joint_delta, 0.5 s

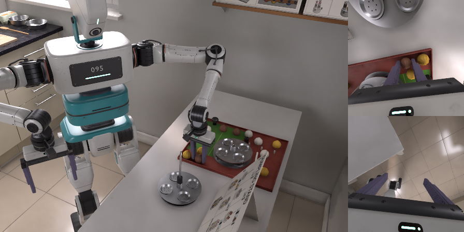R joints 112 55 -115 116 -82 78 -124, 409 -251 938, 0 0 -100, 1 -100 0, 128. L joints 96 62 -123 109 -98 71 -8, 387 352 806, -8 12 -99, -83 -55 0, 39. Torso joints 368. Base. Camera 1292 -235 1758, -74 37 -56, 44 90 2

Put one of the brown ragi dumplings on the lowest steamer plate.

L565528541531549586488498 B500500500
